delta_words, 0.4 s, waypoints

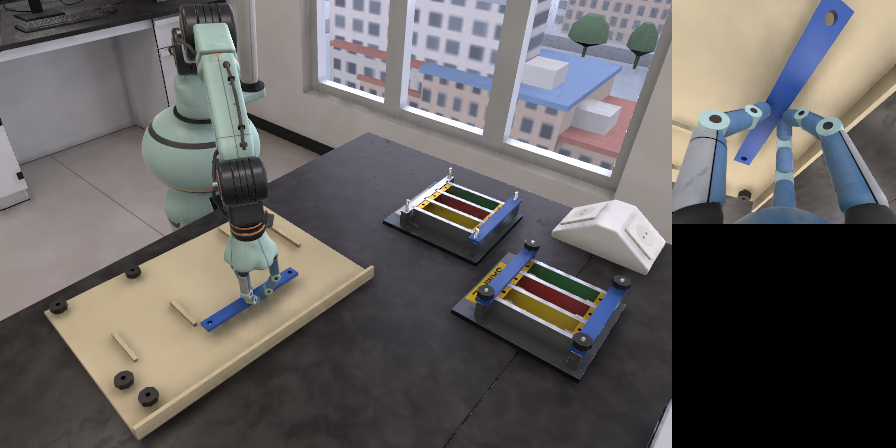R -152 685 730, 0 100 0, 72 0 -70, 9, tips 0 -25 146, 6 3 146, -5 3 146. Base. Camera 733, 0 58 82, 100 0 0

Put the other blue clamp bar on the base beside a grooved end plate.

R up 6 tipaway 0 open 8t500523489i474485478m526485478 B500500500
